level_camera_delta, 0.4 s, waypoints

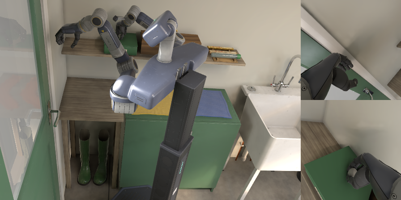R -94 862 1789, -3 100 0, -49 -2 87, 14, tips 13 32 123, 22 58 125, 4 64 125, -12 56 122, -27 58 109. L -322 706 1334, -26 96 6, 94 26 -22, 38, tips 15 -20 124, 21 -73 125, 4 -73 125, -13 -74 122, -28 -75 109. Base. Camera 2098, 7 60 80, 99 -12 0

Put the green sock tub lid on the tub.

R501509500500500500486t505529488i498484493m501487495r500500500l500500500 L500500501500500500499t500500499i500500500m500499500l500501500 B500500500
